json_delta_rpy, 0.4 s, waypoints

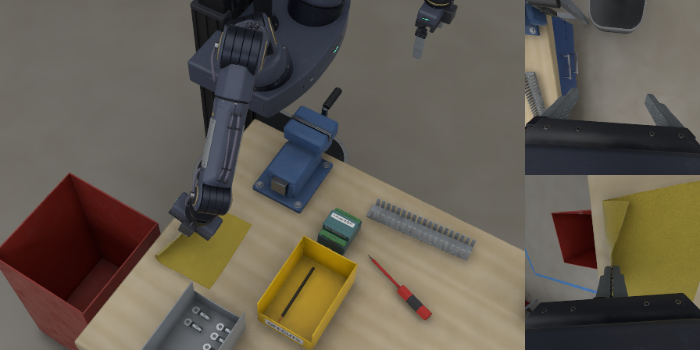R 162 -652 897, -40 -2 -91, 91 6 -41, 2. L 446 -7 1127, 0 0 -100, 0 100 0, 110. Camera 791 -1293 2411, -30 47 -83, 85 53 -1

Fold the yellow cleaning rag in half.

{"right": {"position": {"x": 43.1, "y": 3.6, "z": -1.5}, "rotation": {"roll": -0.9, "pitch": 9.5, "yaw": 0.0}, "grip": 0.00}, "left": {"position": {"x": -0.1, "y": 0.3, "z": 0.6}}}
